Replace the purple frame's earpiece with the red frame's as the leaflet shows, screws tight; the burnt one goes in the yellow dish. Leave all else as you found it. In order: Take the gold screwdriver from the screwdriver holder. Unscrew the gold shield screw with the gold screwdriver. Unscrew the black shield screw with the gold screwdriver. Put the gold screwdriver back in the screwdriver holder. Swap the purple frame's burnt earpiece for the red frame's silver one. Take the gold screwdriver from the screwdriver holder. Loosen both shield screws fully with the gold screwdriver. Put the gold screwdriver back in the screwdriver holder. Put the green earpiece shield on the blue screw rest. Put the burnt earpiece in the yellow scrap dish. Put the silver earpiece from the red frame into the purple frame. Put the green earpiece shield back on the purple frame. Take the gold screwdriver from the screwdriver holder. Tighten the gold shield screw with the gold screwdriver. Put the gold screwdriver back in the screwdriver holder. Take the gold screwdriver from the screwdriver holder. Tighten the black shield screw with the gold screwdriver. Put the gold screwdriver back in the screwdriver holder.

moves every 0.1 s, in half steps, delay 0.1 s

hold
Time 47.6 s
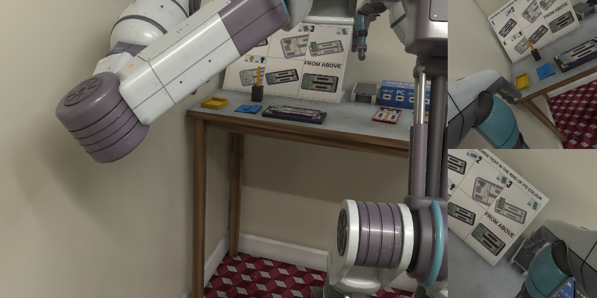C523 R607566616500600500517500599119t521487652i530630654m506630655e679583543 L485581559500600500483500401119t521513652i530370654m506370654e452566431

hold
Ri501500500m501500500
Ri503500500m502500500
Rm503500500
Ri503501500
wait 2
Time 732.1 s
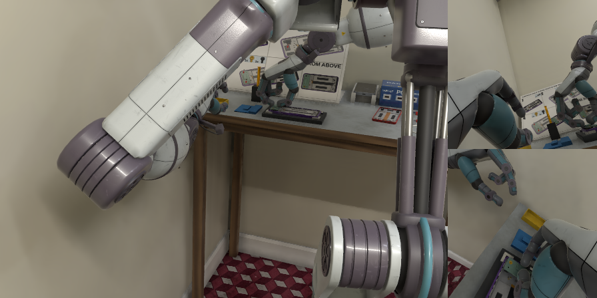C523 R544609604500600500406500535000t524544633i528571635m509555579e671517564 L502598586545536582504591458013t522465654i523418655m509446592e453583424

Ri500497499
hold
R500498500
R500496500
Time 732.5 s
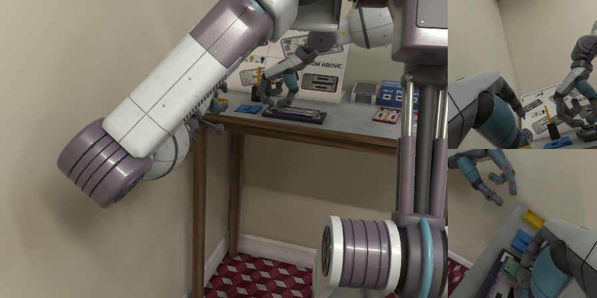C523 R544609604500600500406500535000t524544633i527570635m509556579e671517564 L502598586545536582504591458013t522465654i523418655m509446592e453583424

R500494500
R500494500
R500492500t501505498i501496498
R500490500
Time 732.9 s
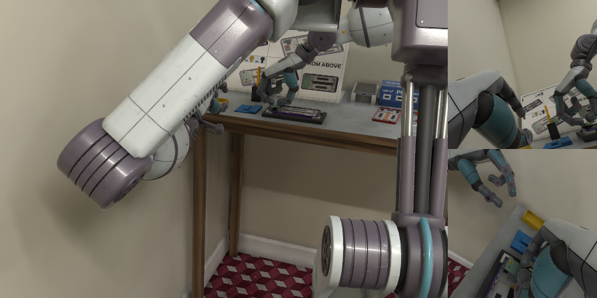C523 R544608604500600500406500535000t524544633i527570635m509556579e671516564 L502598586545536582504591458013t522465654i523418655m509446592e453583424

R500490503
R500492503
R500494500
R500494500
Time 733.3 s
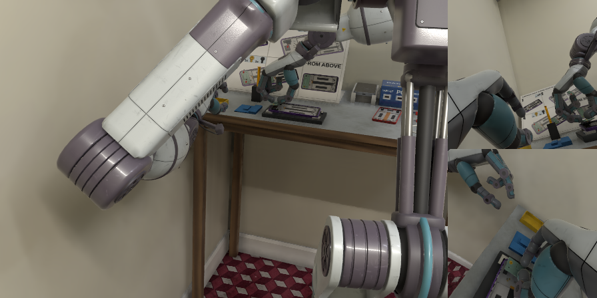C523 R544606604500600500406500535000t524544634i528570635m509556579e671515564 L502598586545536582504591458013t522465654i523418655m509446592e453583424

R500496500
hold
hold
hold
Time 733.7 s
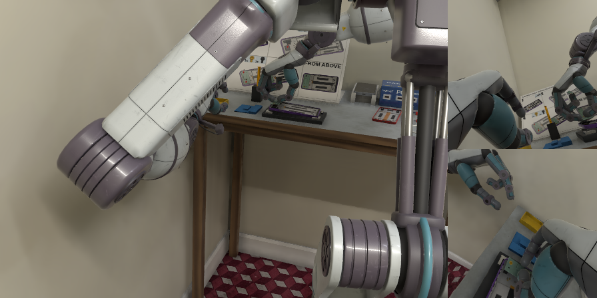C523 R544606604500600500406500535000t524544634i528570635m509556579e672514564 L502598586545536582504591458013t522465654i523418655m509446592e453583424

hold
R501502498
hold
R501504498
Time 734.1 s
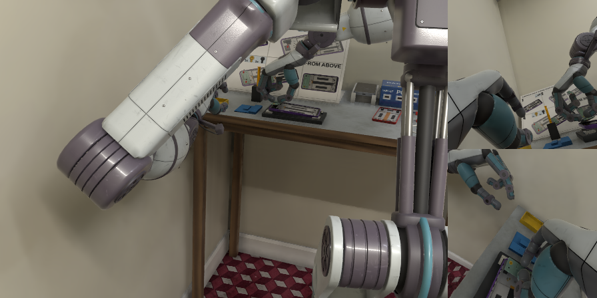C523 R544606604500600500406500535000t524544634i528570635m509556579e672515564 L502598586545536582504591458013t522465654i523418655m509446592e453583424

R500504500
R502504501
R502504501
R500504500
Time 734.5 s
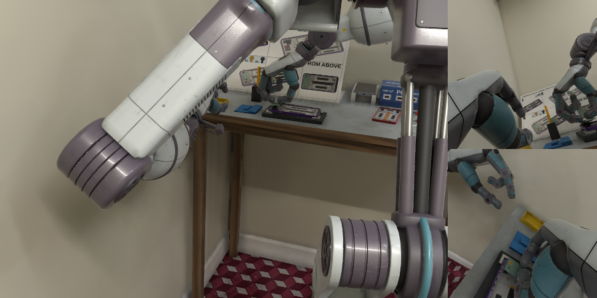C523 R544607604500600500406500535000t524544634i528570635m509556579e672515564 L502598586545536582504591458013t522465654i523418655m509446592e453583424

hold
hold
hold
hold
R500500500
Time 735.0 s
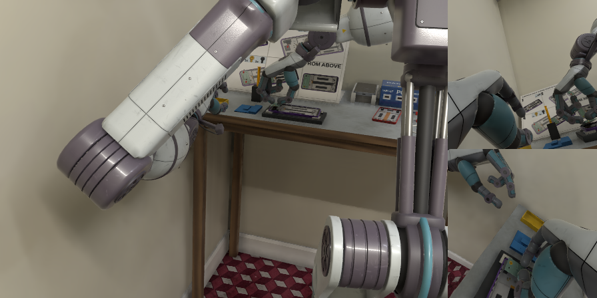C523 R544607604500600500406500535000t524544634i528570635m509556579e671515564 L502598586545536582504591458013t522465654i523418655m509446592e453583424

R500502500
hold
R499504502
R499504502
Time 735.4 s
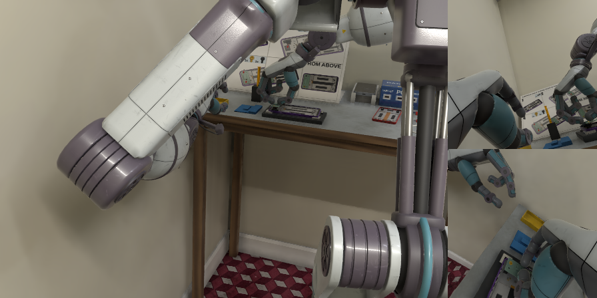C523 R544607604500600500406500535000t524544634i528570635m509556579e671516564 L502598586545536582504591458013t522465654i523418655m509446592e453583424

R500504500
R500504500
hold
R501502498
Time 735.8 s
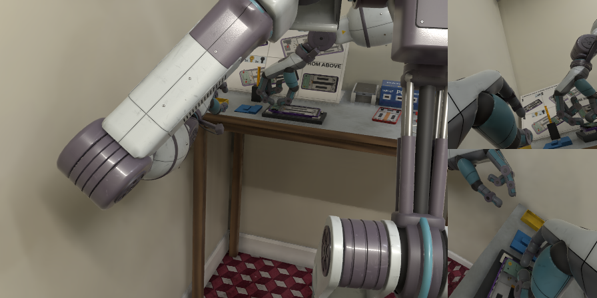C523 R544608604500600500406500535000t524544633i528570635m509556579e671516564 L502598586545536582504591458013t522465654i523418655m509446592e453583424

R501502498
hold
hold
hold
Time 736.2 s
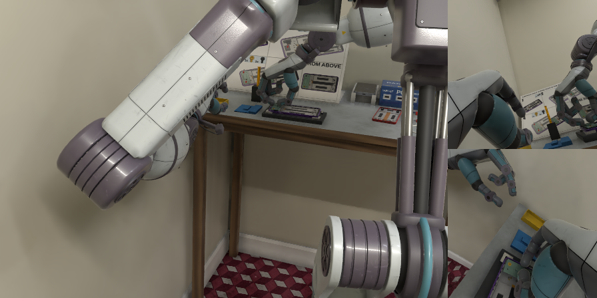C523 R544609604500600500406500535000t524544633i528570635m509556579e671516564 L502598586545536582504591458013t522465654i523418655m509446592e453583424

Rt502505498
R500500500
hold
R499498502
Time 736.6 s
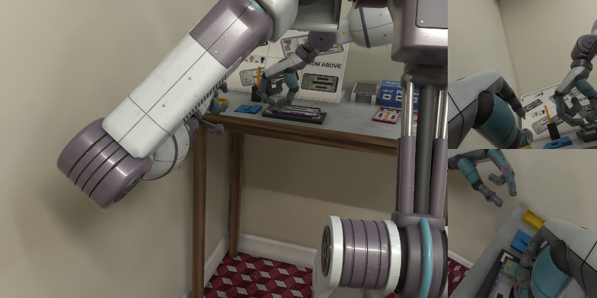C523 R544609604500600500406500535000t524544633i528570635m509556579e671516564 L502598586545536582504591458013t522465654i523418655m509446592e453583424

hold
R500498500
R500498500
R500498500
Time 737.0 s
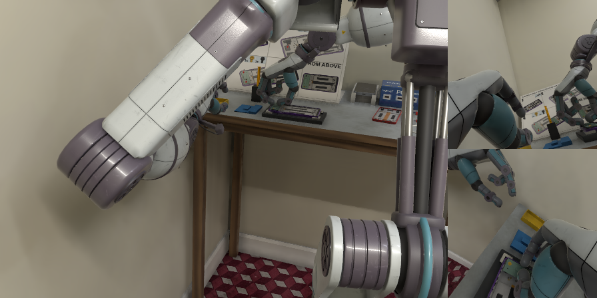C523 R544608604500600500406500535000t525544634i528570635m509556579e671516564 L502598586545536582504591458013t522465654i523418655m509446592e453583424

R500498500
hold
R500498500
hold
R500498500
hold
R500498500
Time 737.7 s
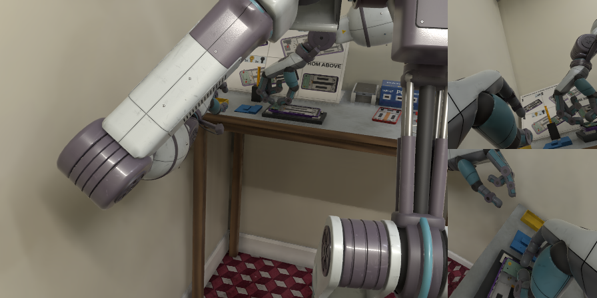C523 R544608604500600500406500535000t525544634i528570635m509556579e671516564 L502598586545536582504591458013t522465654i523418655m509446592e453583424

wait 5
R501500498
hold
hold
hold
hold
R500498500
hold
hold
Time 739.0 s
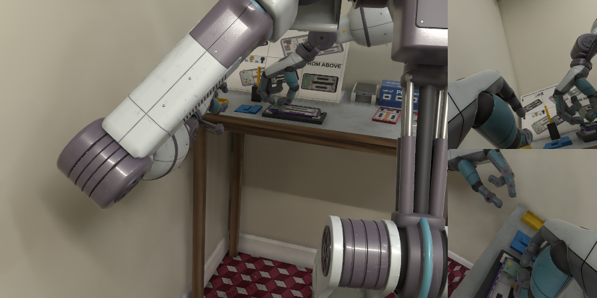C523 R544608604500600500406500535000t525544634i528570635m509556579e672516564 L502598586545536582504591458013t522465654i523418655m509446592e453583424

R500500503
hold
hold
hold
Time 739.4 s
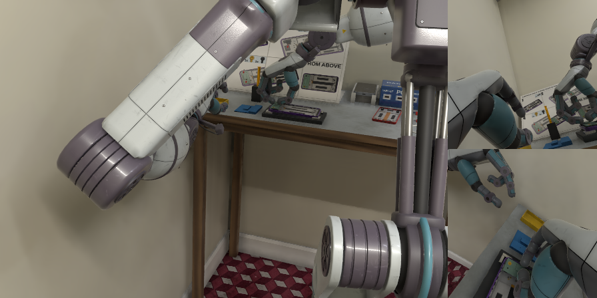C523 R544607604500600500406500535000t525544634i528570635m509556579e672516564 L502598586545536582504591458013t522465654i523418655m509446592e453583424

hold
R498500499
R500500497500502500500
hold
R500500500500502500500
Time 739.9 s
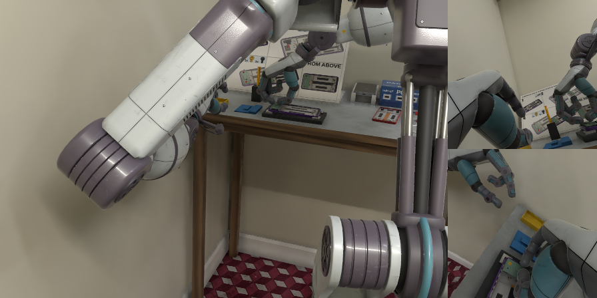C523 R544608604500600500406500535000t525544634i528570635m509556579e672516564 L502598586545536582504591458013t522465654i523418655m509446592e453583424

hold
R500500500500502500500
hold
R500500500500502500500
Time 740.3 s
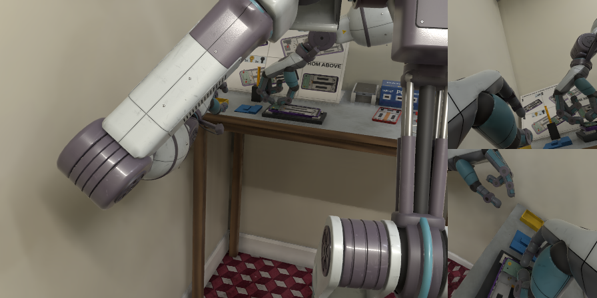C523 R544608604500600500407500536000t525544634i528570635m509556579e672516564 L502598586545536582504591458013t522465654i523418655m509446592e453583424

hold
hold
R501498498500502500500
hold
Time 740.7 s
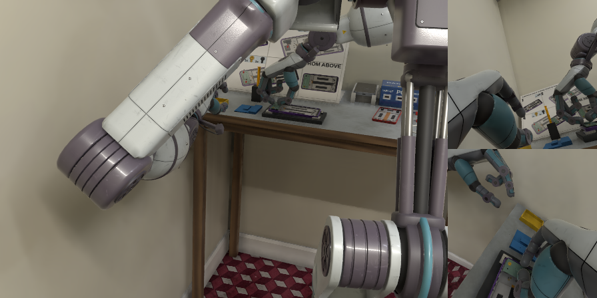C523 R544608604500600500407500537000t525544634i528570635m509556579e672516564 L502598586545536582504591458013t522465654i523418655m509446592e453583424

R500500500500502500500
hold
R498500499500502500500
hold
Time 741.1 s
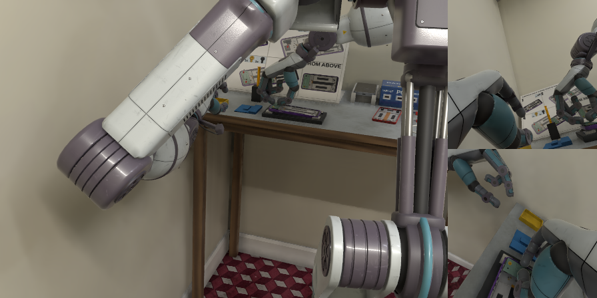C523 R544608604500600500408500539000t525544634i528570635m509556579e672516564 L502598586545536582504591458013t522465654i523418655m509446592e453583424

R500500500500502500500
hold
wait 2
R500498500
hold
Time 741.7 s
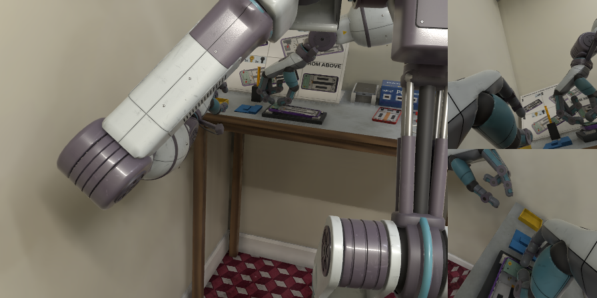C523 R544608604500600500408500540000t525544634i528570635m509556579e672516564 L502598586545536582504591458013t522465654i523418655m509446592e453583424

R500498500500502500500
hold
hold
R500502500500498500500
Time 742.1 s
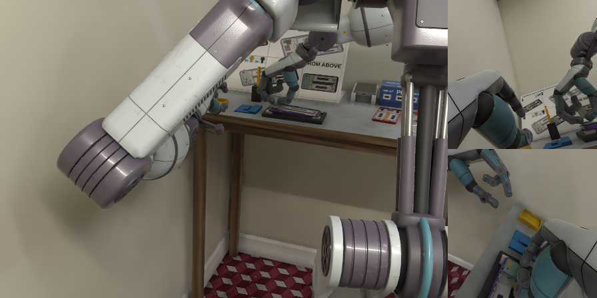C523 R544607604500600500409500540000t525544634i528570635m509556579e672516564 L502598586545536582504591458013t522465654i523418655m509446592e453583424

hold
R501502498500498500500e497494500
hold
R502500501500498500500
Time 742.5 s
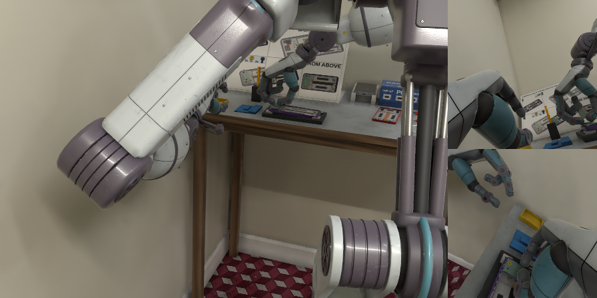C523 R544608604500600500408500539000t525544634i528570635m509556579e672516564 L502598586545536582504591458013t522465654i523418655m509446592e453583424

hold
hold
hold
hold
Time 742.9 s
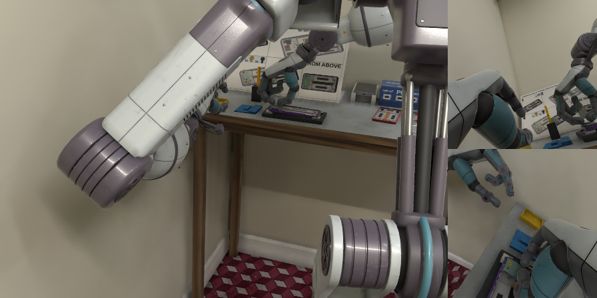C523 R544608604500600500408500538000t525544634i528570635m509556579e672515564 L502598586545536582504591458013t522465654i523418655m509446592e453583424

hold
R500500503
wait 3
R500500500
R499502502
